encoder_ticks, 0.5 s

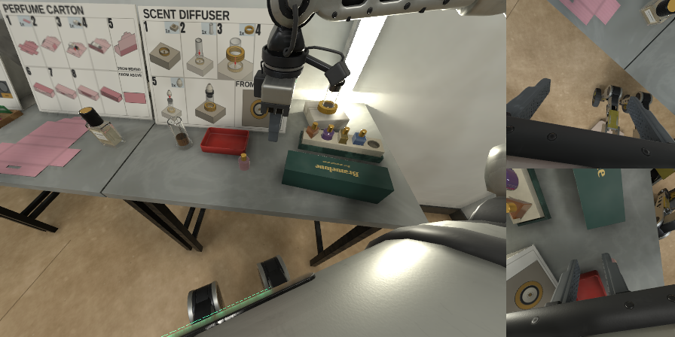R joints 122 47 -110 118 -69 84 10, 374 -172 109, 0 0 -100, -83 56 0, 33. L joints -26 132 37 82 126 -98 17, 431 367 255, 0 0 -100, 0 -100 0, 110. Torso joints 239. Base. Head -20 52. Camera 111 -26 346, 58 -21 -78, -34 -94 0
3435,2580,792,3386,1258,3000,2160,33,1751,3548,2471,2980,3484,934,2245,110,239,0,0,2048,1821,2634

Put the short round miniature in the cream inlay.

3395,2423,801,3336,1257,2934,2254,33,1751,3549,2472,2979,3484,933,2245,110,238,0,0,2048,1823,2634
